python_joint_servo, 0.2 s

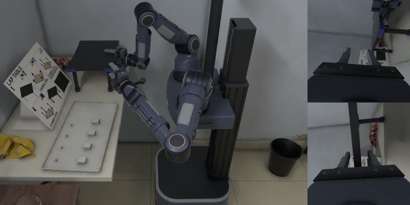R joints -41 63 -42 132 35 -81 104, 517 -238 150, 93 -36 0, 0 0 -100, 55. L joints 72 86 82 130 -58 -2 -137, 452 66 229, 55 -82 16, 11 -12 -99, 50. Torso joints 505. Base. Camera 265 1280 918, -1 -81 -59, -100 1 0
right.servo_j([-0.713, 1.093, -0.727, 2.306, 0.618, -1.408, 1.820])
right.gripper.move(0.055)
left.servo_j([1.252, 1.494, 1.425, 2.267, -1.010, -0.041, -2.385])
left.gripper.move(0.050)
torso.move(0.505)
base.move(0.000, 0.000, 0.000)

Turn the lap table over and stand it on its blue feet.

right.servo_j([-0.732, 1.092, -0.712, 2.342, 0.641, -1.433, 1.826])
left.servo_j([1.252, 1.493, 1.425, 2.267, -1.009, -0.041, -2.384])
